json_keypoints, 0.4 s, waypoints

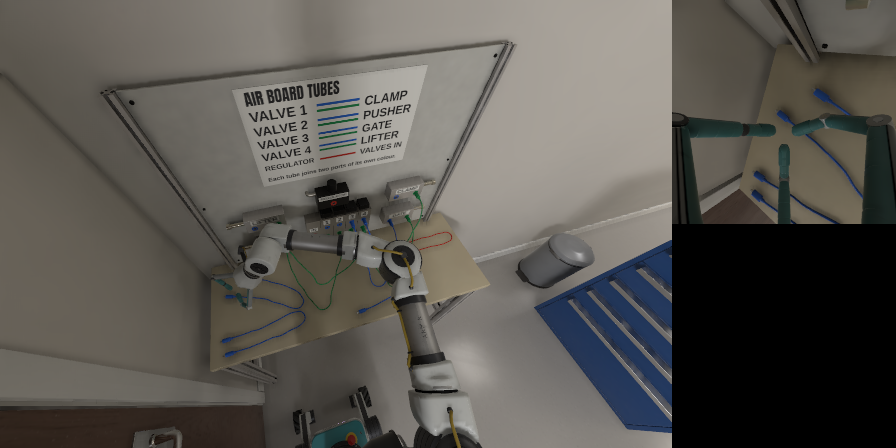R 617 223 51, 15 53 -84, -23 -80 -55, 24, tips 0 -18 168, 16 9 168, -16 9 168. Base. Head -16 53. Camera 220 -24 864, 57 -17 -80, -28 -96 0
{"arm": {"points": [599.1, 159.9, 151.3, 621.9, 240.9, 63.0, 611.7, 205.8, 38.9], "thumb": [0.0, -18.5, 167.5], "index": [15.6, 9.3, 167.7], "middle": [-15.7, 9.3, 167.5]}, "base": [0.0, 0.0, 0.000], "head": [-0.287, 0.930]}

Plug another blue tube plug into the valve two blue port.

{"arm": {"points": [610.0, 199.6, 87.5, 634.0, 280.2, -0.9, 623.7, 245.2, -24.8], "thumb": [0.0, -19.1, 168.0], "index": [16.2, 9.4, 167.9], "middle": [-16.4, 9.2, 167.7]}, "head": [-0.288, 0.931]}
